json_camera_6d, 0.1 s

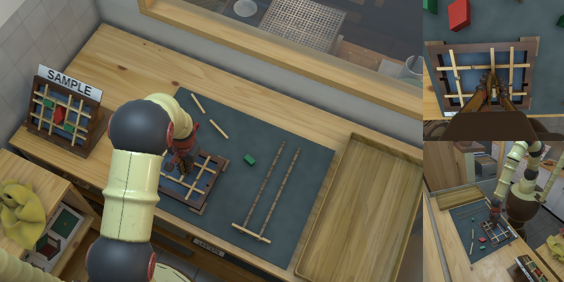R -81 89 1420, 1 45 89, 90 39 -21, 7. Camera 1352, -2 -45 -89
{"arm": {"position": [-0.081, 0.089, 1.420], "rotation": [0.444, -0.800, 0.402, 0.896, 0.393, -0.207], "gripper": 0.007}}

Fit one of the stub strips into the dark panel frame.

{"arm": {"position": [-0.082, 0.090, 1.423], "rotation": [0.445, -0.800, 0.402, 0.896, 0.394, -0.207], "gripper": 0.000}}
